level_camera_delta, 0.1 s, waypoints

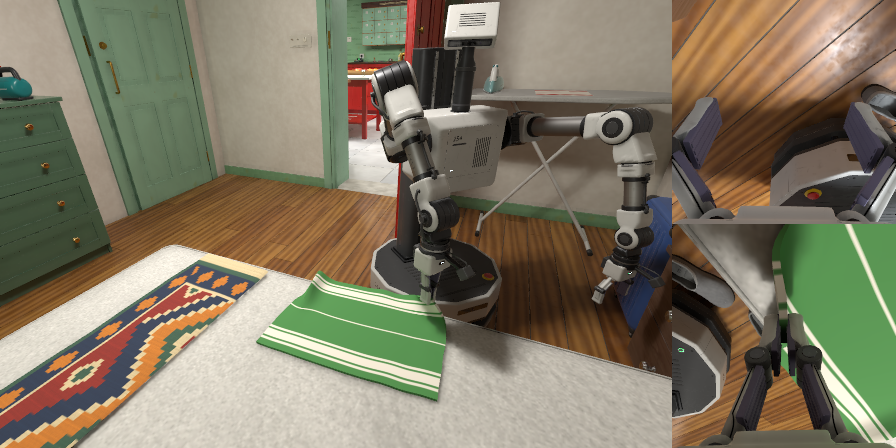R 208 539 673, -1 100 0, -83 -1 -56, 4. L 835 715 865, 0 100 0, -94 0 -33, 96. Camera 1122, -1 45 89, 100 3 0

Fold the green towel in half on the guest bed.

R493441477501475499502 L501500500500500500500
